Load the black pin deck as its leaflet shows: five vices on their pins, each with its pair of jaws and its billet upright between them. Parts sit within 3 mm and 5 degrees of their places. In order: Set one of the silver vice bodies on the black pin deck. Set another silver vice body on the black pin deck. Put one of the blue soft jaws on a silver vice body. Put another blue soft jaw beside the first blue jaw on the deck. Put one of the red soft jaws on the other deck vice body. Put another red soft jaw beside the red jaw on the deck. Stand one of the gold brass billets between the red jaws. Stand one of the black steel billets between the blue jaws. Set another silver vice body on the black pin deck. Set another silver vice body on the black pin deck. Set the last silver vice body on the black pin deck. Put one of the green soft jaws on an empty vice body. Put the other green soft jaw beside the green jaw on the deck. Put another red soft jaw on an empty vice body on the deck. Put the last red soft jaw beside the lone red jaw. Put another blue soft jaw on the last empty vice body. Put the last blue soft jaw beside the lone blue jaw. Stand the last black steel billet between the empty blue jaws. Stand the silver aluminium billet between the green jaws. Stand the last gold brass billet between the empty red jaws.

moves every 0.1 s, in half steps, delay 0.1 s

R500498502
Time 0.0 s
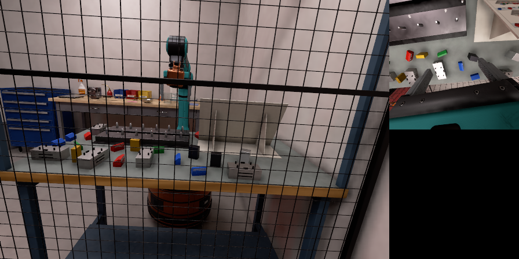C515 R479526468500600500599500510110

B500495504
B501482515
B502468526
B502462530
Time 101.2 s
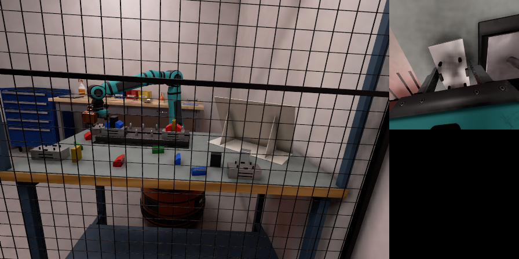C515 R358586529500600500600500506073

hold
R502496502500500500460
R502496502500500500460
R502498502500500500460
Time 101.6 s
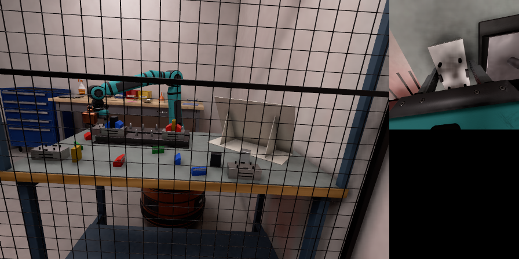C515 R358586529500600500600500506060

R502498502500500500460
R502498502500500500490
R502498502500500500490
R502498502500500500490
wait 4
R500486502
R502472502500496500500
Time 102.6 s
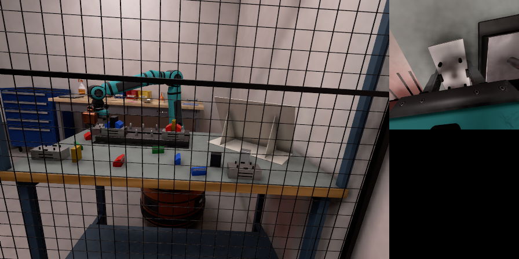C515 R358586529500600500600500506056

R504444502500480500500
R510418503500462500500
R522396504500444500500
R536392504500432500500
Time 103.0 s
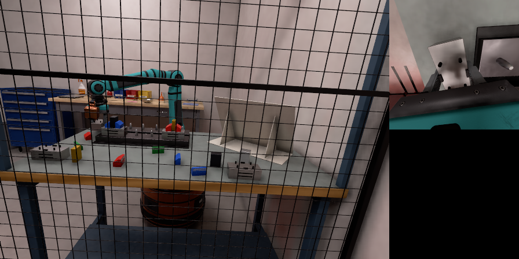C515 R359576529500600500598500521056

R550404506500424500500
R564422507500422500500
R574440507500422500500
R584454508498422499500
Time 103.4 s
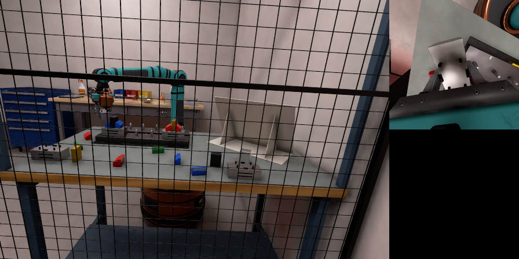C515 R368561530500600500577500564056

R589466508499422499500
R593474507500422500500
R592492509500426500500
R587510509502432499500
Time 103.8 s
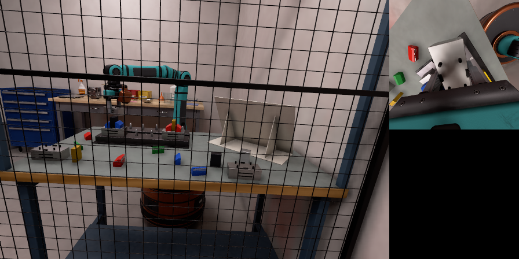C515 R384555531499600500536500593056

R565534507499444498500
R540548504500458498500
R519546504500476498500
R506530504
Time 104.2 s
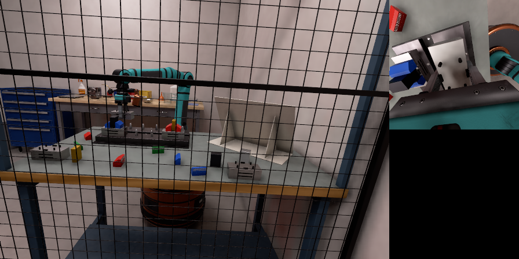C515 R395563532500600500503500600056

R502512502
hold
hold
hold
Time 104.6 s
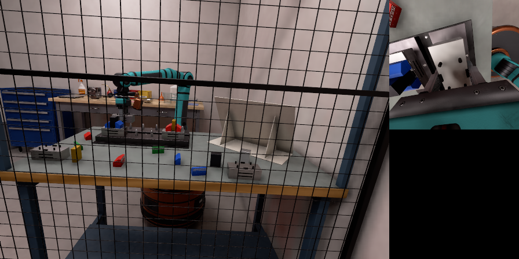C515 R395566532500600500501500600056

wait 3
R502496502
R504500502500498502500
R504508500
R502518502
R502526502
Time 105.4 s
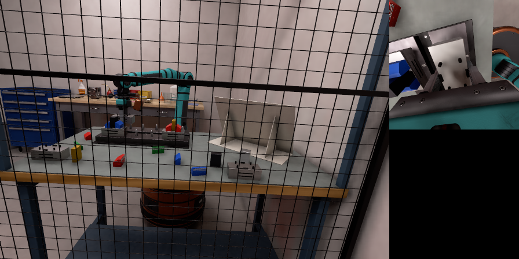C515 R395568532500600500500500600056

R502530502
R504528502
R502524502
R502520502
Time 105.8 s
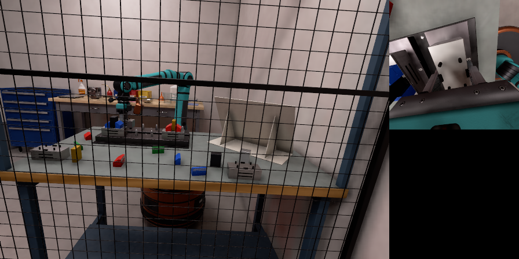C515 R395575532499600500500500600056

R502512502
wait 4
R502494502
hold
hold
hold
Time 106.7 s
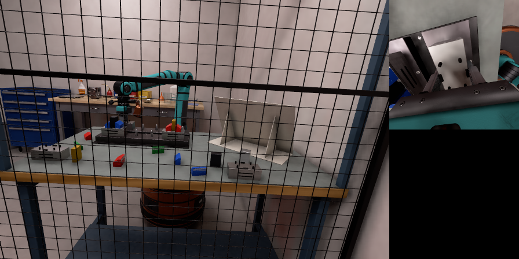C515 R395577532500600500500500600056

hold
hold
hold
hold
R502498502500500500514
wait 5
R500488502
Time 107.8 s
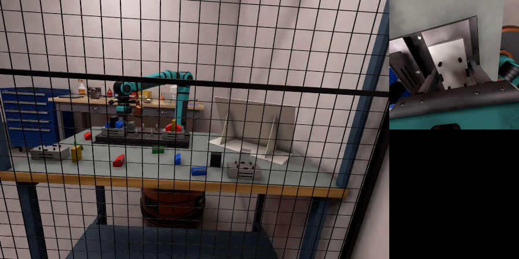C515 R395577532500600500500500600070

R500472502
R500444502
R500416498
R498396490
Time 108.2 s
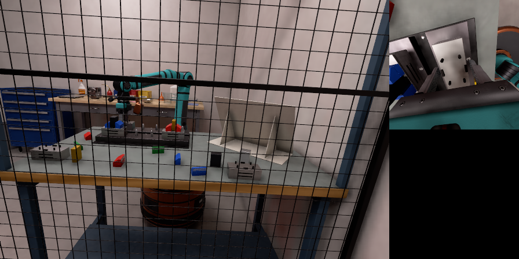C515 R395571532500600500500500600070

R490388476
R480396452
R470412428500500500503
R464442404
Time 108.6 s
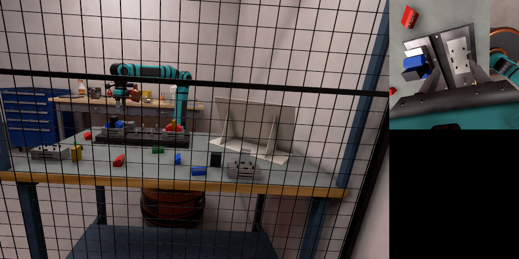C515 R393552526500600500500500600071

R458466392
R456490386
R454504384
R454514386
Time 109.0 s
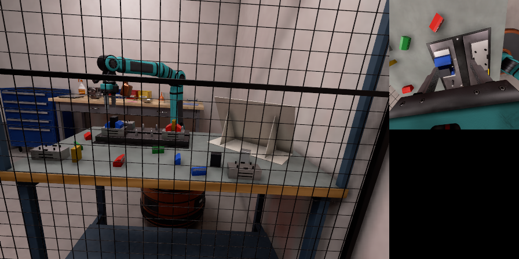C515 R385546506500600500500500600073

R456518388
R456520388
R456520388
R454520388
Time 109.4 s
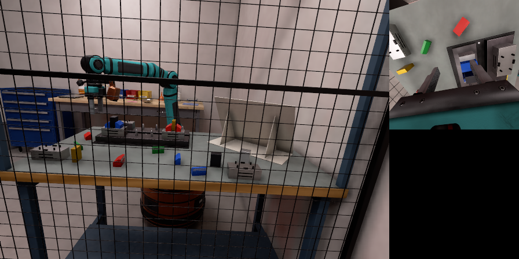C515 R376550484500600501500499600073

R456520388
R456522388
R458522388
R456524388
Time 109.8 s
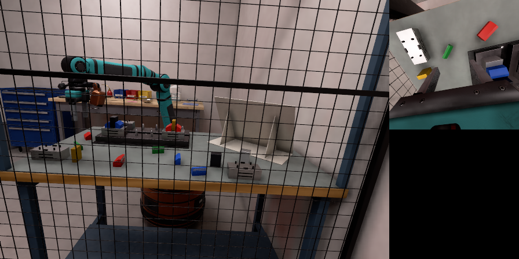C515 R368554463500600501500499600073

R456524390
R456530392498502500500
R460536400
R468546418
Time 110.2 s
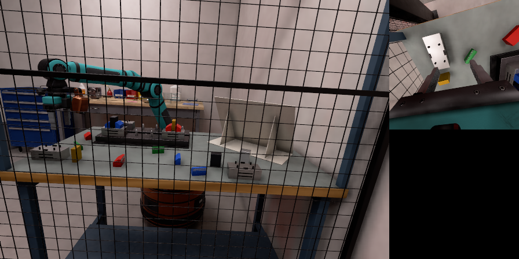C515 R360559442500600500501500600073

R478550442
R490542470
R498530490
hold
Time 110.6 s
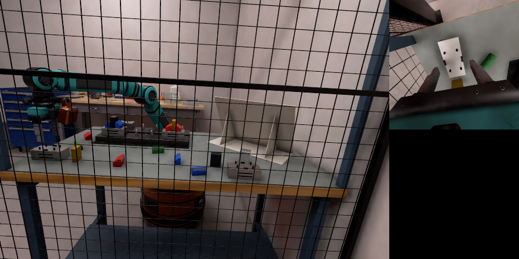C515 R355568432500600500501500600073

R502504502
R500500502
hold
hold
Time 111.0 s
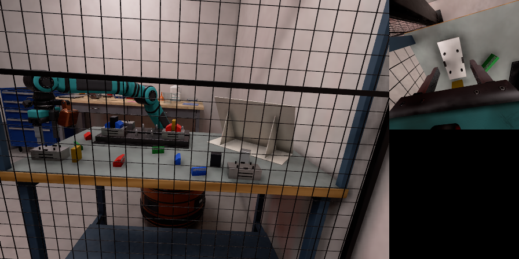C515 R355570432500600500501500600073

R502506502
R502520502
R502542500
R502558500
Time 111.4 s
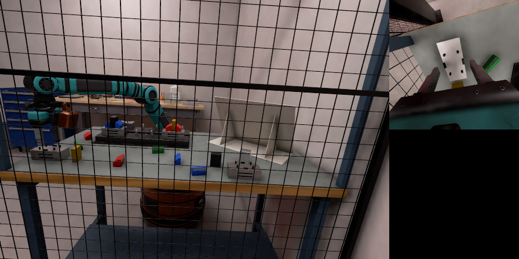C515 R355573432500600500501500600073

R502562500
R502554502
R502536504
R502522504
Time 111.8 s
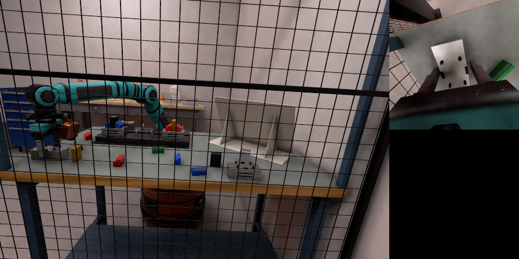C515 R355584432500600500501500600073

hold
hold
hold
R500496502500498500460
R500496502500498500460
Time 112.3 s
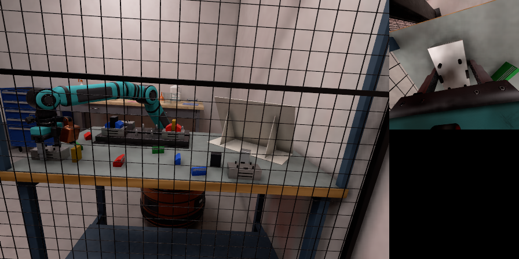C515 R356586432500600500501500600073

R502498502500500500460
R502498502500500500490
R502498502500500500490
R502498502500500500490
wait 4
R502484502
R502468502
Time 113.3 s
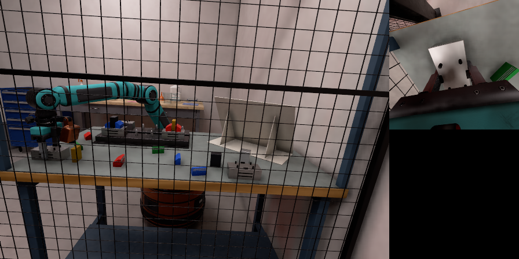C515 R355586432500600500501500600056

R504436506
R510406514
R520382528
R532380542
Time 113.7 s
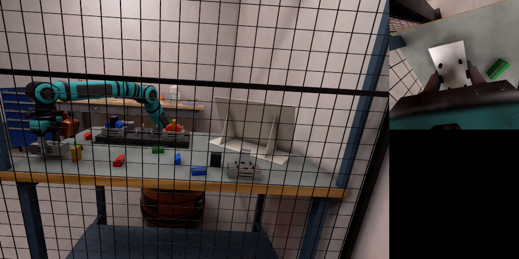C515 R356578432500600500501500600056

R546390560
R558408574
R568428586
R574444594
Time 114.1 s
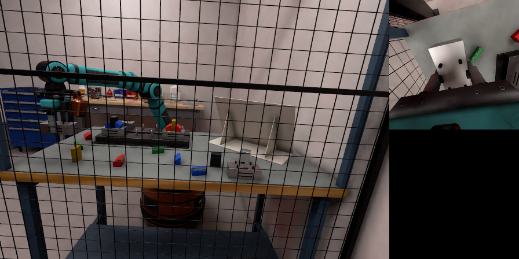C515 R363559442500600500501500600056

R576456596
R578464598
R580470600
R580474600
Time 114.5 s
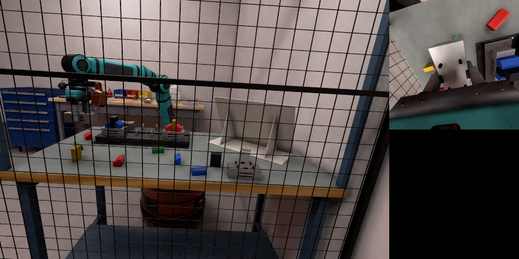C515 R379551461500600500501500600056

R578474600
R578476600
R578476600
R580476600
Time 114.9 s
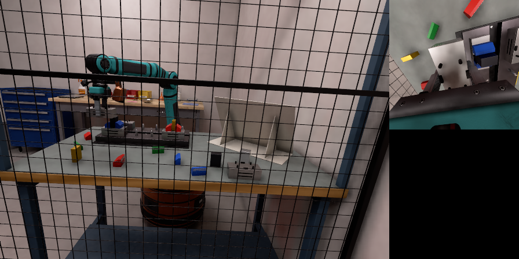C515 R392548477500600500501500600056

R580474600
R580474602
R580474602
R580478602
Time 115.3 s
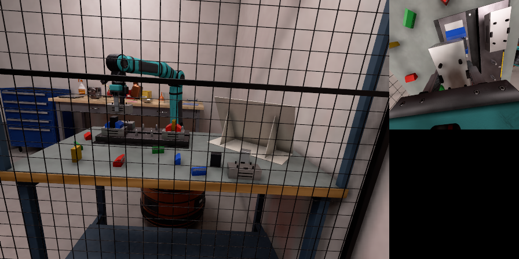C515 R406545495500600500501500600056

R580484600
R578492600
R576506598
R574526594
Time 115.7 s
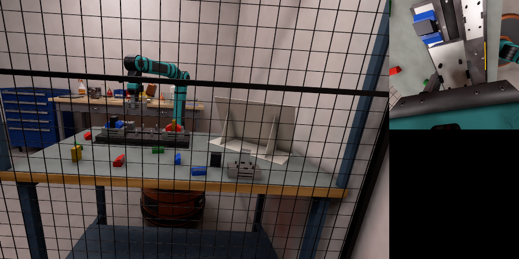C515 R421543514500600500501500600056

R564552582
R552574566
R534582542
R518576524
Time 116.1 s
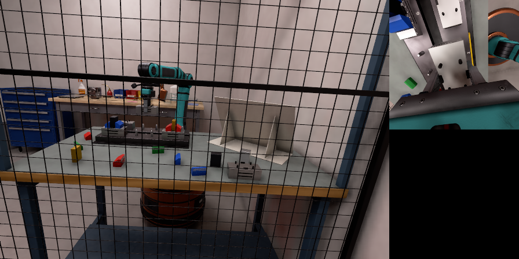C515 R434555530500600500501500600056

R508556510500500500500
R502536504
R500514502
hold
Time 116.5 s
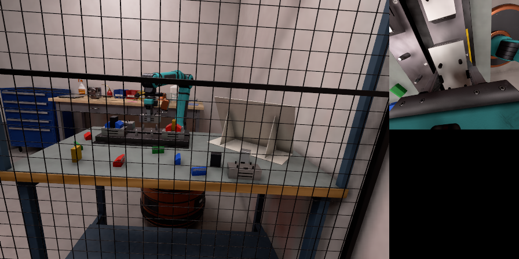C515 R435566532500600500501500600056

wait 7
R500494502
hold
hold
R498496502
R496500502
R496510502500500498500
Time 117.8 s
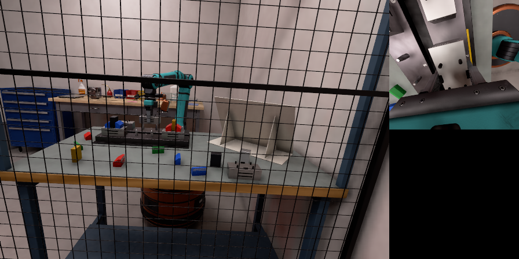C515 R435566532500600500501500600056

R498518502
R500526502
R500528502
R500530502
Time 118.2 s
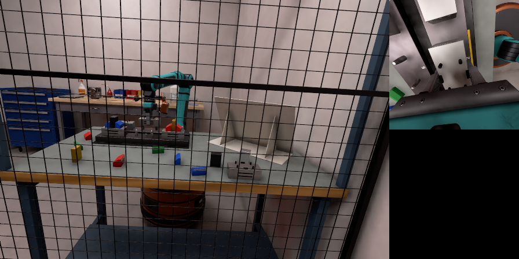C515 R434570532501600500501500600056

R500528502
R500520502
R500512502
R500504502
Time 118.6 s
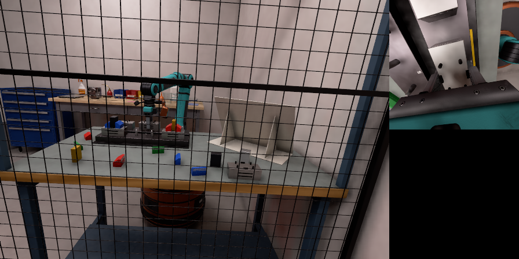C515 R434577532501600500501500600056

hold
hold
R500502502500500500514
hold
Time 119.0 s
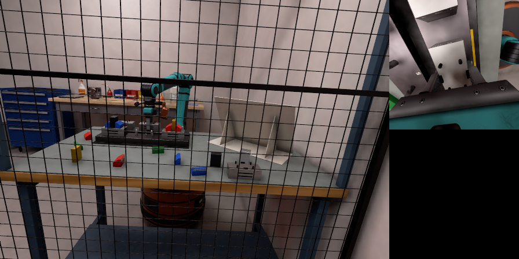C515 R434578532500600500501500600056

hold
hold
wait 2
R500484502
R500466502
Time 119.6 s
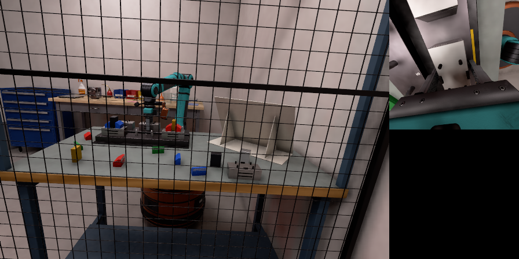C515 R434578532500600500501500600070

R500436502
R504412498
R516394484
R534392468
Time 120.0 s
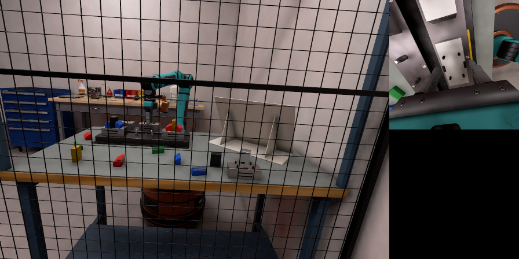C515 R435566531500600500501500600070

R556408446
R574430430500500500524
R586456418
R592476414
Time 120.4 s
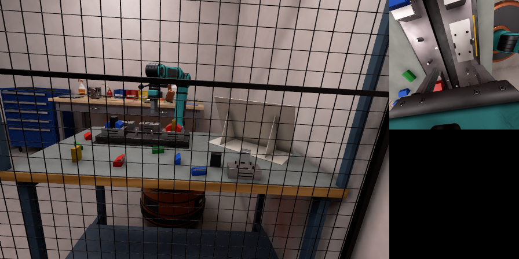C515 R445550521500600500501500600089

R594490412500502498500
R594498410
R593504409
R593506409
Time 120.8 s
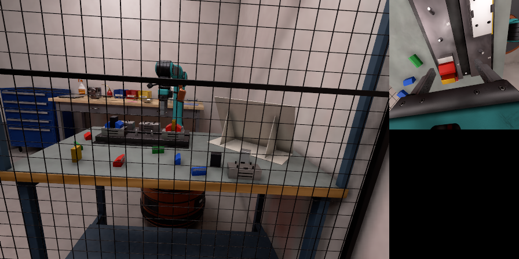C515 R462548504500600501502499600094

R595508409
R597508409
R597508409
R597506411498502500500
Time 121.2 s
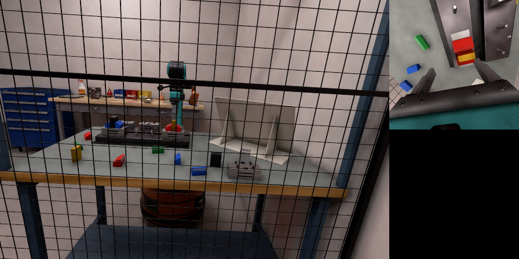C515 R481550485500600501502499600094

R595506409
R595506408
R594508408
R594508410
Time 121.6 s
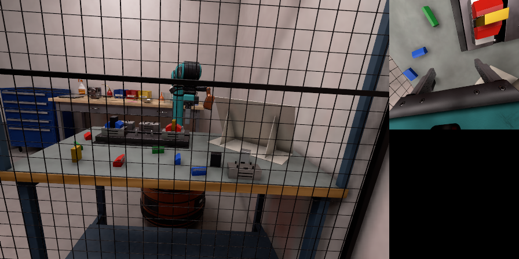C515 R497551470499600500503500600094

R594506410
R596504408
R596504408500502498500
R594504408
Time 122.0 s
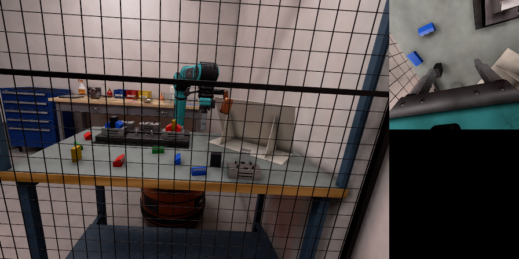C515 R516552451500600500503500600094

R592506410
R591508411
R589512411498500500500
R589518411
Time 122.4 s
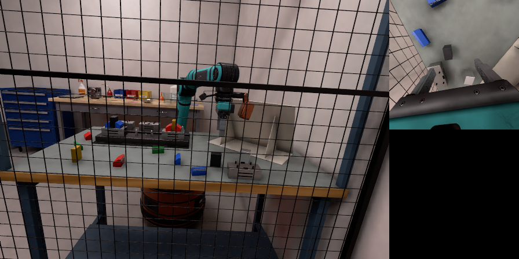C515 R531553436500600501504499600094

R587530415
R581542419
R562554438
R541562459
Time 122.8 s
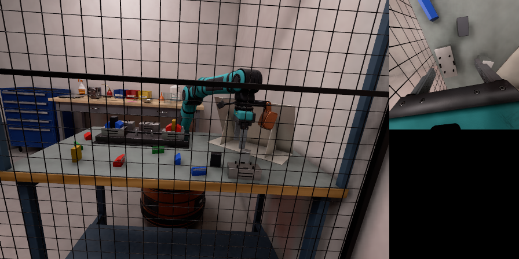C515 R547560420499600500504500600094

R519552481
R506536496
R500518500
hold
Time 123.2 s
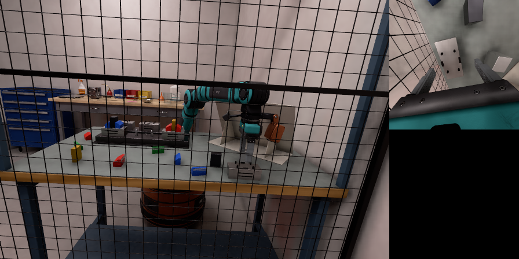C515 R551569416500600500504500600094

hold
hold
R498496502500502500500
hold
hold
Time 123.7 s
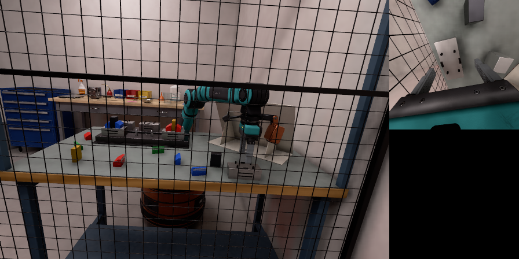C515 R551570416500600500504500600094

R498508504
R498522506
R498542506
R498558506
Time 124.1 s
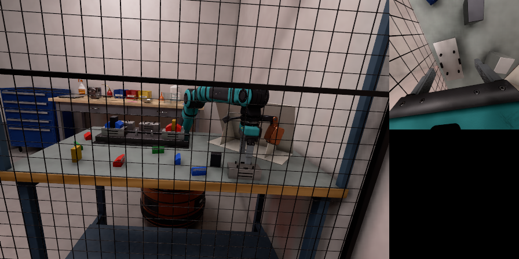C515 R551572417500600500505500600094

R498562504
R498554502
R498538502
R498524502
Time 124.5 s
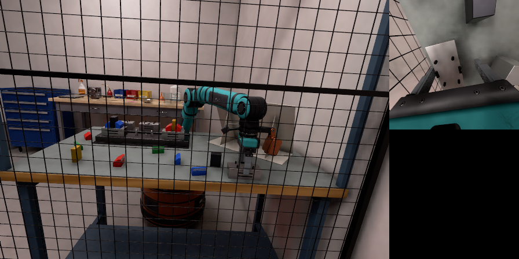C515 R551583417499600500505500600094

R498510502
hold
hold
R498496502500500500460
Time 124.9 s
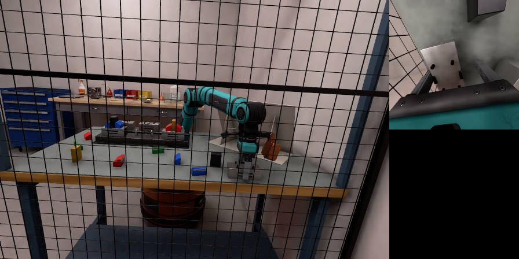C515 R551586417499600500505500600094

R498496502500500500460
R498498502500500498460
R498498502500500498460
R498498502500500500490
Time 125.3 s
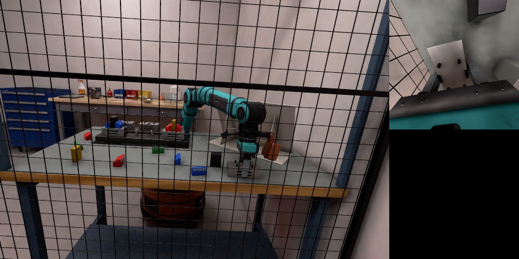C515 R551586417500600500505500600056

R498498502500500500490
R498498502500500500490
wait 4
R498484502
R498468502
R496434504
